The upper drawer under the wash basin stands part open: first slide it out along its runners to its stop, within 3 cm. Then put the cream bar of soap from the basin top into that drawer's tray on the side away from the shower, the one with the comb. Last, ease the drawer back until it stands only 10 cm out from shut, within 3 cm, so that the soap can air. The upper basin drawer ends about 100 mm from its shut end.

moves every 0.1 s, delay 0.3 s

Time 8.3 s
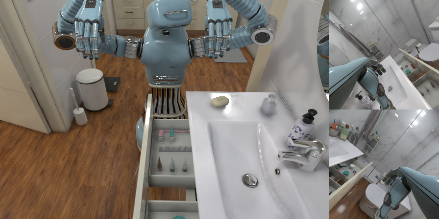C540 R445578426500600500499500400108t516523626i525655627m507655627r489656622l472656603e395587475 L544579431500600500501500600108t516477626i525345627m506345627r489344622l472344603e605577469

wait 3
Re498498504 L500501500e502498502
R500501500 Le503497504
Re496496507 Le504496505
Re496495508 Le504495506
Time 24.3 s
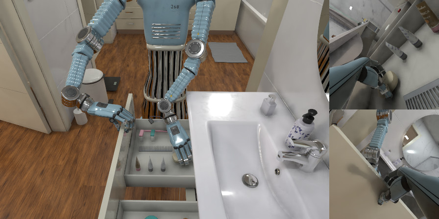C540 R459662410520596479598480499021t516570627i525607627m506608627r489610623l472613606e419594481 L523703406525597508472500596049t517441628i525376628m507376628r488382623l472378606e539607480

L500500500t500487498i499513499m500507499
L500500500500499500500t500496500i500505500m500502500r500501500
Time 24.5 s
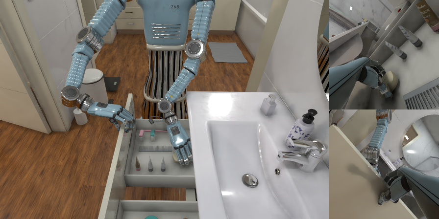C540 R459662410520596479598480499021t516570628i525607627m506608627r489610623l473613606e419594481 L523703406525597507472500596049t517441628i525375628m507376628r488382623l472378606e539607480

L499499501500498500500t500501500i500499500m500499500r500499500l500499500
L499498501t500503500i500497500m500497500r500496500l500496500
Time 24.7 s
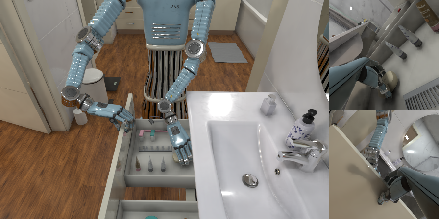C540 R459662410520596479598480500021t516570628i525607627m506608627r489610623l473613606e419594481 L523703406525597507472500596049t517441628i525375628m507375628r488382623l472378606e539607480

L499496500500499500500t500504500i500495500m500495500r500494500l500494500
L499488499t500511500i500492500m500492500r500486500l500488500
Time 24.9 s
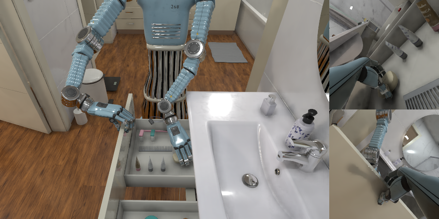C540 R459662410520596479598480500021t516570628i525607627m506608627r489610623l473613606e419594481 L523703406525597508471500596052t516443628i525375628m507375628r488382623l472378606e538607480

L495479500i500495500m500495500r500489500l500490500
L486467500i500499499
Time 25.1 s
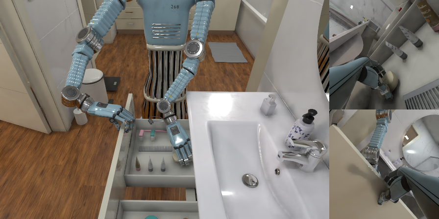C540 R459662410520596479598480500021t516570628i525607627m506608627r489610623l473613606e419594481 L523703406525596508470500595056t516444628i525372628m507372628r488378623l472374606e538607480

L476459500t500502499e509480482
L473455500e503477482
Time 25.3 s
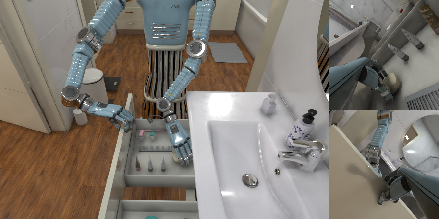C540 R459662410520596479598480500021t516570628i525607627m506608627r489610623l473613606e419594481 L522698406525597508470500595069t517452628i525367628m507367628r488369623l472366607e543605477

L475453500e503478483
L482450500e508478483
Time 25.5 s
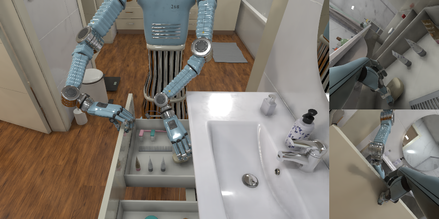C540 R459662410520596479598480500021t516570628i525607627m506608627r489610623l473613606e419594481 L517689406525597507470500595070t516454628i525368627m507367628r488367623l472365606e546601473

L489447500m500501499e512476483
L495446500e513474484
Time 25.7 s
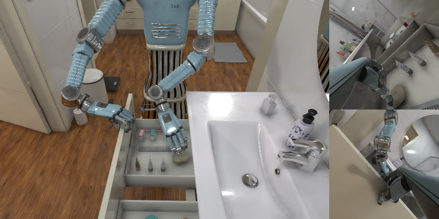C540 R459662410520596479598480500021t516570628i525607627m506608627r489610623l473613606e419594481 L511679406525597507470500595070t517453628i525368627m507367628r488367623l472365606e547596469

L498445500e514473486
L501445502e515473487
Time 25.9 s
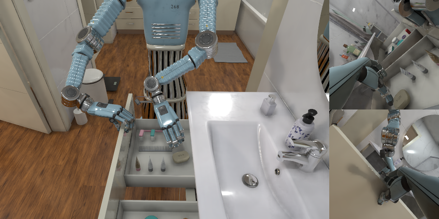C540 R459662410520596479598480500021t516570628i525607627m506608627r489610623l473613606e419594481 L508667406525597507470500595069t517453628i525368627m507367628r488367623l472365606e550591466

L503446506e516474489
L507448512e518475491
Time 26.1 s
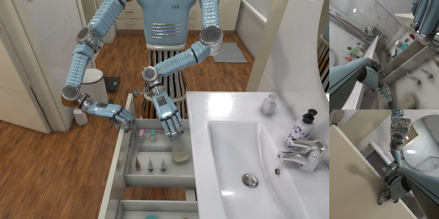C540 R459662410520596479598480500021t516570628i525607627m506608627r489610623l473613606e419594481 L508655406525597507470500595069t517453628i525368627m507368627r488367623l472365606e553585463

L511450517e519475493
L513453522
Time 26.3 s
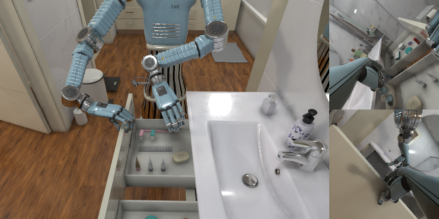C540 R459662410520596479598480500021t516570628i525607627m506608627r489610623l473613606e419594481 L508643407524597507470500595069t517453628i525368627m507368627r488367623l472365606e557579460

L514455524e518474496
L513461523e515467495
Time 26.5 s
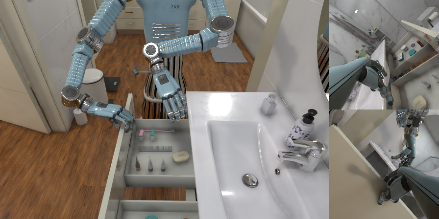C540 R459662410520596479598480500021t516570628i525607627m506608627r489610623l473613606e419594481 L511632411524597507470500596069t517453628i525368627m507368627r488367623l472365606e562574459

L511467519e510463495
L509476514e505467496
